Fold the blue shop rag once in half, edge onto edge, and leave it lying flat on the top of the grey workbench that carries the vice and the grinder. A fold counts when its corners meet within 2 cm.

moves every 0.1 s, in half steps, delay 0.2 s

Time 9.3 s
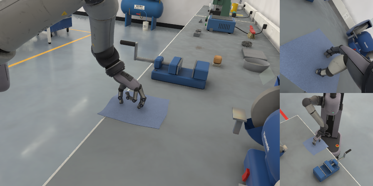C527 R501596419501600500596499472051t512508604i520571605m505571605r491534556e477503369

Rm499498500
R496502502
R496494502
R492484503498500496500
R483470504496500483500
R467464506491500471500t500501500m501501500
R453464511488500460500
R436472513487502456500
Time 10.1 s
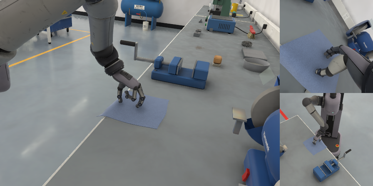C527 R500595419502600499596498472050t513507604i520571605m504569605r491534556e476502369

R426480516485502454500m500501500
R420490517485502452500
R418504517485502450500
R422522515485502450500
R432540515485502450500e449574631
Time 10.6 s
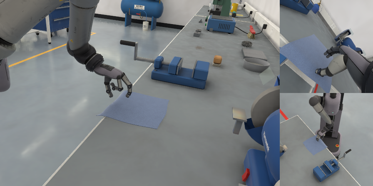C527 R490589421529595491591469472050t513508604i520571605m505570605r491534556e467498385

R455550509485500454500e468594609
R484554502488500460500e485596581
R509548495491500471500e496576550
R527536489
R536524488
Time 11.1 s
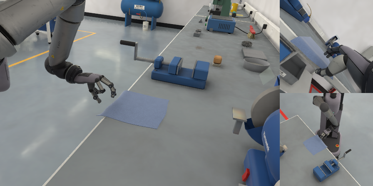C527 R479595423557580481576440476050t513508604i520571605m505570605r491534556e459511408

R540512486
R538506488
R534502488
R525500491
hold
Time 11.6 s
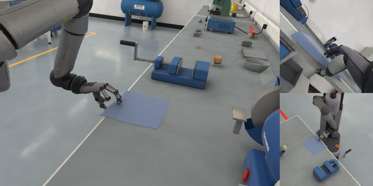C527 R486600421563575480572434477050t513508604i520571605m505570605r491534556e460517410

R506498499
hold
hold
hold
hold
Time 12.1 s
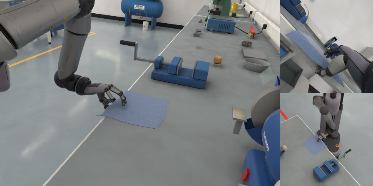C527 R489600420563575480572434477050t513508604i520571605m505570605r491534556e462516409

R500500500
R500500498
hold
hold
R500500500
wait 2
R498492500t500504500i500496500m500496500
R496484502t500505500i500495500m500495500
R494476501t500505500i500495500m500495500
R492472503t500504500i500495500m500495500
R490472503t500504500i500495500m500495500
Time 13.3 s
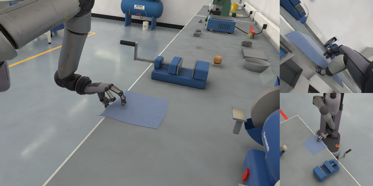C527 R489599420563575480572434477043t513511604i520567605m505567605r491534556e462515408

R487474505t500504500i500495500m500495500
R488480503t500504500i500495500m500495500
R487484505t500504500i500495500m500495500
R490488503t499504500i500495500m500495500
Rt499504500i500495500m500495500
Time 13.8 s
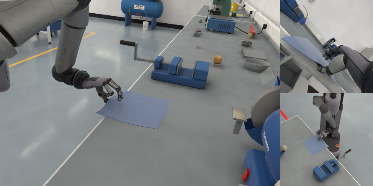C527 R487595420563575480572434477030t513517605i520559605m505559605r491534556e461511407

R494496501t500504500i500495500m500495500
R494500501t500505500i500495500m500495500
R494500501t500505500i500494500m500495500
R492502503t500505500i500494500m500495500
R492502503t500505500i500494500m500495500
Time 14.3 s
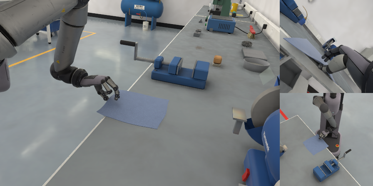C527 R486594421563575480572434477016t513523605i520552606m505551605r491534556e460511407

R492504503t500505500i500494500m500494500
R494504501t500505500i500494500m500494500
R494506501t500505500i500493499m500494500
R494506501t500505500i500494498m500494500
R496502502500500502500t500506499m500495499
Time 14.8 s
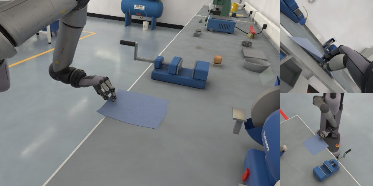C527 R485594421563575480572434477002t513530605i520544606m505544606r491534556e460511408

R502486500503500510500t500505499i499498499m500497498
R510468497507500523500t501510497i498496499m499494497r500500499
R523450493510500535500t501514496i497494498m499493496r500500497
R532438487513500542500t501515494i497493497m499492495
R544434485515498546500t502515495
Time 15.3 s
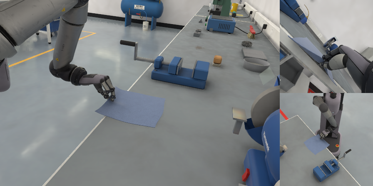C527 R485593421558579481576439476000t512531605i521541605m506541606r491534555e461510406

R552438484517498546500i498493497r500500498
R563446481517498548500m498493496r500500498
R571456480515498548500r500500498
R577468476515498548500r500500498
R577480476515498544500r500500498
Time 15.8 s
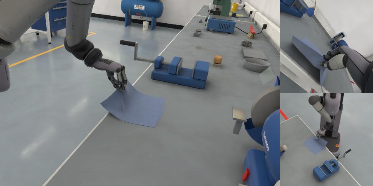C527 R493582418531595490590467472000t512532605i521540605m507541606r491534551e468496380

R556490482513498532500r500501498
R533494490r500501498
R512496497503500508500
Rr500501499
Rr500501499
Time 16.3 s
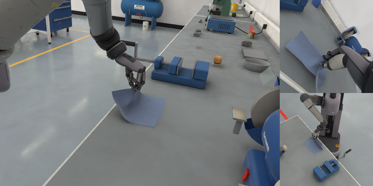C527 R504579415508600498595492471000t512533605i521540605m507541606r491535548e473496360

R498500500
Rr500501499
hold
hold
R496500502
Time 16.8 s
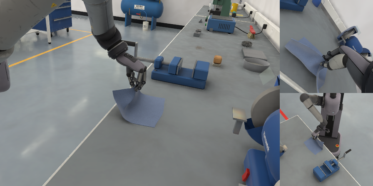C527 R505579415507600498595493471000t512533605i521540605m507541606r491536547e473497359

hold
hold
hold
hold
hold
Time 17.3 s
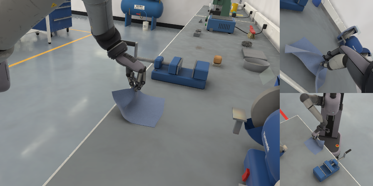C527 R504579415507600498595493471000t512533605i521540605m507541606r491536547e473497359

hold
R519500494503500512500
R540504488507498525500
R560514483512498538500
R573526478513498544500
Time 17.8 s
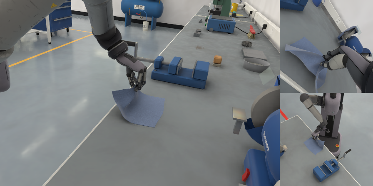C527 R504579415506600498595494471000t512533605i521540605m507541606r491536547e473497359

R575540478515498548500
R571552480515498548500
R560556483515498546500
R548558485515498544500
R535550490514498540500
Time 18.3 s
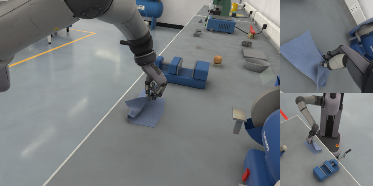C527 R517586411475596507593526473000t512533605i521540605m507541606r491536547e479506350

R523544494512498536500
R515528496509498525500
hold
hold
hold
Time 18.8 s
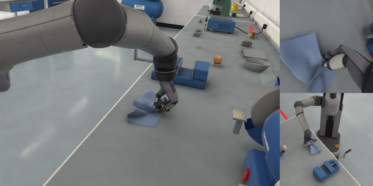C527 R523594410453587513584549477000t512533605i521540605m507541606r491536547e484518349

hold
R498500502
hold
hold
hold
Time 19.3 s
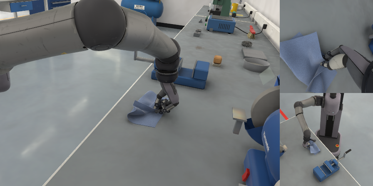C527 R523595409451586514583551478000t512533605i521540605m507541606r491536547e485519349

hold
R498494504498486500500
R497492508498470500500
R497490510500456500500
R495490509500450500500
R495490509500448500500
R497488510500448500500
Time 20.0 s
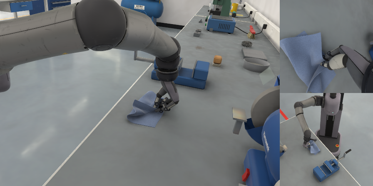C527 R523594410449586506585551490000t511533605i521540605m507541606r491536547e485519350

R497490510500448500500
R497492510500448500500
R497496510500448500500
R497498510500448498500
R499498510500448498500
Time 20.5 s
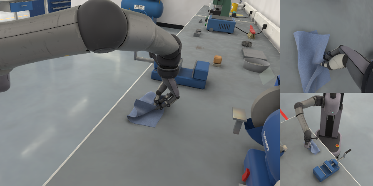C527 R523593411450586489584551520000t511533605i521539605m507541606r491536547e485521350

R499500508500448498500
R499502508500448500500
R499504508500450500500
R499502506500462500500
hold
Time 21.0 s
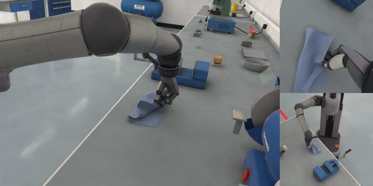C527 R523593412457586472572551547000t511533605i521539604m507541606r491536547e486523352

hold
hold
hold
hold
hold
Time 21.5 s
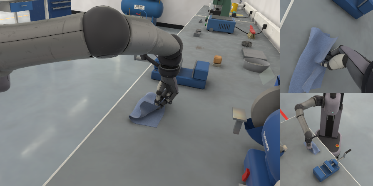C527 R523593412461586467565551556000t511533605i521539604m507541606r491536547e487524352

hold
R498498502
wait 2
R492484503505504492500
R485468506510508483500
R475450509513510473500
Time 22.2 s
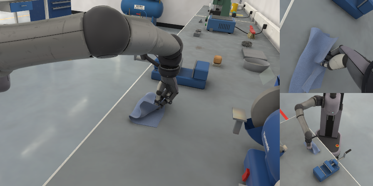C527 R523593413461586467565551556000t511533605i521539604m507541606r491536547e487524352

R464440512515512470500
R450438517518514466500
R437442521520516466500
R427452524520516464500
R421462525520516464500
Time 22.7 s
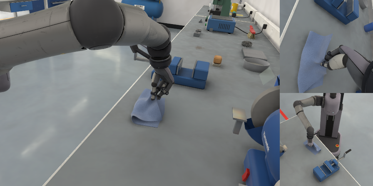C527 R519586414473593476576536555000t511533605i521539604m507541606r491536547e483517345

R421478525518514464500
R425488524518514466500
R434496519517512470500
R446500514515512474500
R463502510512508481500
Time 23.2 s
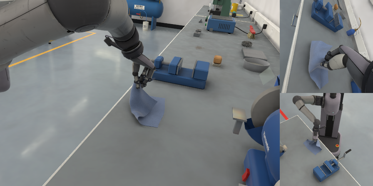C527 R506579419495599490586509549000t511533605i521539604m507541606r491536547e478509340

hold
hold
hold
hold
hold
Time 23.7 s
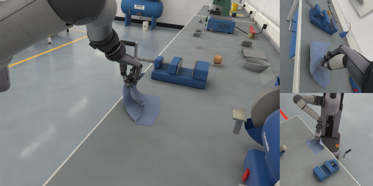C527 R500579421507600497589495545000t511533605i521539604m507540605r491536547e478507341

hold
hold
hold
hold
hold
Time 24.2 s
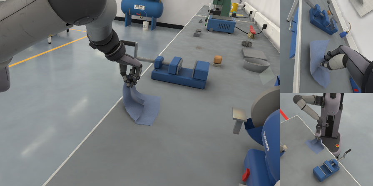C527 R500579421507600497589495545000t511533605i521539604m507540605r491536547e478508342

hold
hold
hold
hold
hold
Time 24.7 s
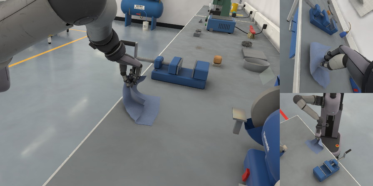C527 R500579421507600497589495545000t511533605i521539604m507540605r491536547e478508342

hold
hold
hold
hold
hold
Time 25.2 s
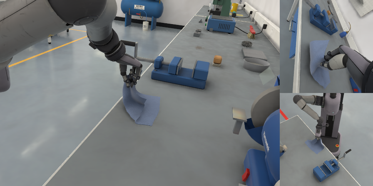C527 R500579421507600497589495545000t511533605i521539604m507540605r491536547e478508342

hold
hold
hold
hold
hold
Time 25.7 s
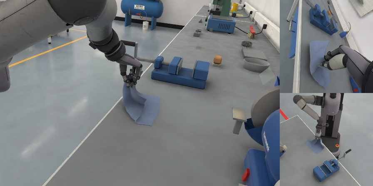C527 R500579421507600497589495545000t511533605i521539604m507540605r491536547e478508342

hold
hold
hold
hold
R498496502500510498500
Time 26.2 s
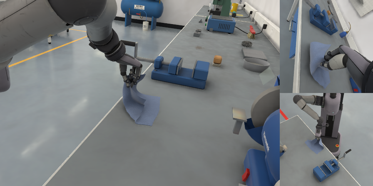C527 R500579421507600497589495545000t511533605i521539604m507540605r491536547e478508342

R498492502500518496500
R498490502502528496500
R498486502503532494500m498493497
R496484502505538494500
R496480502505540494500
R494478501505544494500
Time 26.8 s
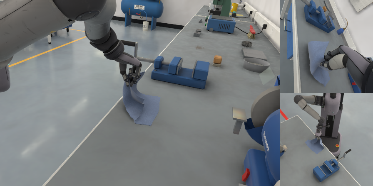C527 R500578421508600497594493534000t511533605i521539604m507540605r491536547e478506344

R492476503505548492500
R490476503503550492500
R488476503503550492500
R490478503503546494500
R488482503505544494500
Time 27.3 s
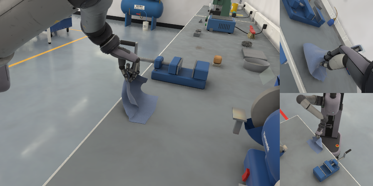C527 R499575421511599498599489509000t512533605i521539604m506539605r491536547e477502352

R490486503505540494500
R490490503503536494500
R492492503502532496500
R492494503502528496500
R494494501502520498500
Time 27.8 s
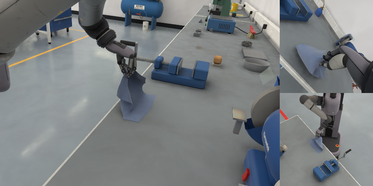C527 R497571422514599497596485476000t513532605i521539604m506539605r491536547e475499360

hold
hold
hold
hold
hold
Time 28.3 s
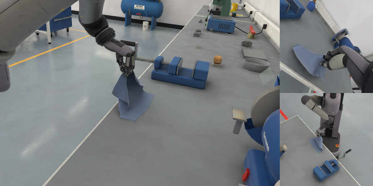C527 R496570422515599496592484464000t513533605i521539604m506538605r491536547e474499364

hold
hold
hold
hold
hold
hold
